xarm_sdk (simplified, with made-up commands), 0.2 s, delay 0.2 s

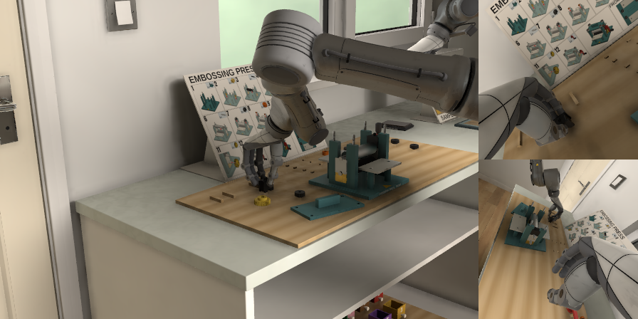R 565 -266 957, 0 0 -100, 50 87 0, 30, tips 15 28 134, 25 73 135, 6 74 135, -11 74 131. L 697 194 798, 0 -1 -100, -100 4 0, 14, tips 16 -36 134, 25 -67 135, 6 -67 136, -12 -62 132. Base. Camera -283 1229 1281, 69 -67 -29, -70 -71 -3
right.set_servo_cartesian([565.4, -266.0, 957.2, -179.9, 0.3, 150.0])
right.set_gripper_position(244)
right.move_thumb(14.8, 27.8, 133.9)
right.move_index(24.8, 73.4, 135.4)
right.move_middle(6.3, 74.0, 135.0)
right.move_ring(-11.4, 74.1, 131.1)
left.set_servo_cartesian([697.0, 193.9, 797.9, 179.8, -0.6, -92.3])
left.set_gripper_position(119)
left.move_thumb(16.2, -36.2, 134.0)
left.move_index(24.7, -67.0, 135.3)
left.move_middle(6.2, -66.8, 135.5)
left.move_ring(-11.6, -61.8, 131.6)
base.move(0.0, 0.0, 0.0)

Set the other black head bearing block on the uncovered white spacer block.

right.set_servo_cartesian([565.5, -266.0, 957.1, -179.9, 0.3, 150.0])
right.set_gripper_position(243)
right.move_index(24.7, 73.8, 134.7)
right.move_ring(-11.4, 74.9, 131.3)
left.set_servo_cartesian([696.8, 194.2, 814.0, 179.8, -0.6, -93.3])
left.set_gripper_position(1)
left.move_thumb(17.2, -48.2, 130.7)
left.move_index(23.8, -60.2, 133.0)
left.move_middle(5.8, -61.3, 133.7)
left.move_ring(-11.6, -62.4, 131.6)
